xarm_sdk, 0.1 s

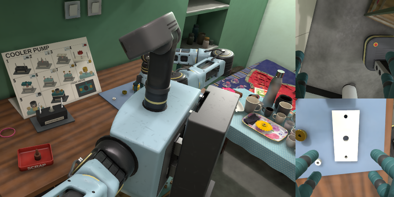R 272 -440 103, 0 0 -100, -89 46 0, 73, tips 18 -45 131, 19 45 131, -19 45 131, -19 -45 131. L 337 471 221, 0 0 -100, 0 -100 0, 112, tips 19 66 131, 19 -66 131, -19 -66 131, -19 66 131. Base. Camera -160 576 811, 32 -78 -55, -89 -44 11
right.set_servo_cartesian([272.1, -440.1, 103.2, -179.8, 0.0, -117.6])
right.set_gripper_position(559)
right.move_thumb(18.4, -44.9, 131.0)
right.move_index(18.6, 44.8, 131.4)
right.move_middle(-18.6, 44.9, 131.3)
right.move_ring(-18.6, -44.9, 131.2)
left.set_servo_cartesian([337.0, 471.0, 220.9, 179.9, 0.1, -0.1])
left.set_gripper_position(850)
left.move_thumb(18.6, 66.1, 131.0)
left.move_index(18.6, -66.1, 131.0)
left.move_middle(-18.6, -66.1, 131.0)
left.move_ring(-18.6, 66.1, 131.0)
base.move(0.0, 0.0, 0.0)

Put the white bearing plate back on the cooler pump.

right.set_servo_cartesian([259.5, -457.3, 63.0, -179.9, -0.3, -117.5])
right.set_gripper_position(561)
right.move_thumb(18.4, -44.8, 131.0)
right.move_index(18.6, 44.8, 130.9)
right.move_middle(-18.6, 45.2, 131.3)
right.move_ring(-18.6, -45.2, 131.2)
left.set_servo_cartesian([336.6, 470.9, 221.2, 179.9, 0.1, -0.1])
base.move(0.1, 0.0, 0.0)
